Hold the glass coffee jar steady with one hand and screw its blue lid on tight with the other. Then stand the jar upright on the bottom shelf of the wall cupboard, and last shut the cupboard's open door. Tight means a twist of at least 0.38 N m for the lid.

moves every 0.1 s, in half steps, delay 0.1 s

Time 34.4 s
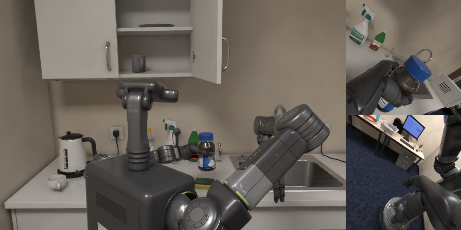C512 R581613468507600494483496402091t515494624i524600626m506600626r490540566l479539559e579546422 L539604565598518505506496400062t516492624i521415625m504417625r487416622l473413609e422626550

R522510470503462503500 L449428572502474499500e482462510
R522510470503462503500 L449432574502476501500e486464508
R522508470502462506500 L449430574501476502500e490466507
R522510468502462506500 L449428572500474500500e494468508
R519510471503466503500 L446426571500474500500t501455490e498468509
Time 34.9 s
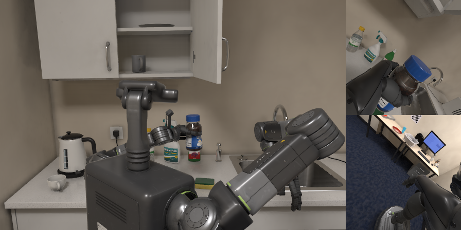C512 R587616460503600499518498402091t515494624i524600626m506600626r490540566l479539559e582547413 L526587585595518526527496404062t516492624i521415625m504417625r487416622l473413609e418616553

R515510475503470503500 L445426569500474500500e502470508
R513506479501476502500 L446420564500474500500e511470509
R510502484501482502500 L447414560502472499500e520468511
L450412550501472502500
L454404541500472500500
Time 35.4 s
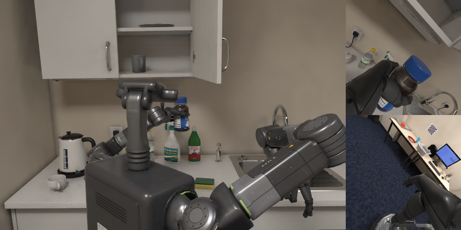C512 R590618455500600500540500408091t515494624i524600626m506600626r490540566l479539559e585549404 L512567604586518548550496413062t514492623i521415625m504417625r487416621l473412609e419608555

L461398529500474500500
R501500496 L465394517500474500500
L468388503502474499500e555438511
L467386493502474499500t504455490i499526497e552428505
L469388486501474502500e550426500
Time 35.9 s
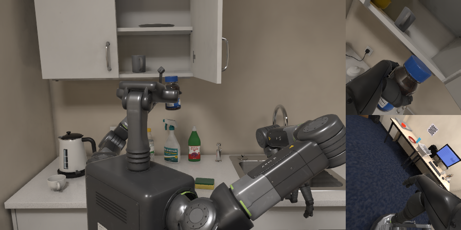C512 R590618456500600500540500408091t515494624i524600626m506600626r490540566l479539559e585549404 L502541612572518567568496427061t514492623i521415625m504417625r487416621l473412609e432596558

L471388486500476500500
L478410490500480500500
L483432493502486499500
L490460495502492499500
hold
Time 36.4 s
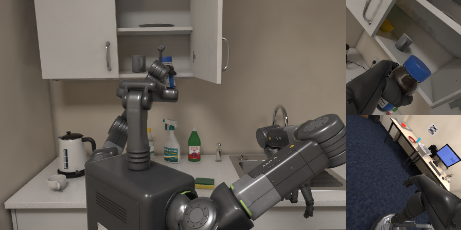C512 R590618455500600500540500408091t515494624i524600626m506600626r490540566l479539559e585549404 L495519611560518578580497440061t515492623i520415625m504417625r487416621l473413609e443579557

hold
L499496496500500500500
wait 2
L500494494
R501500496 L502494491
R503500495 L501494489
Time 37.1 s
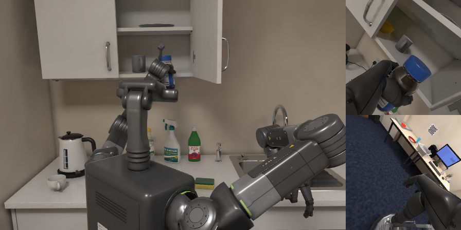C512 R590618455500600500540500408091t515494624i524600626m506600626r490540566l479539559e585549404 L495519611559518579580496441061t515492623i520415625m504417625r487416621l473413609e444578557

hold
L500494494
hold
hold
R499496496 L496492495
R499486496e513514496 L494480493l499501500e523500499
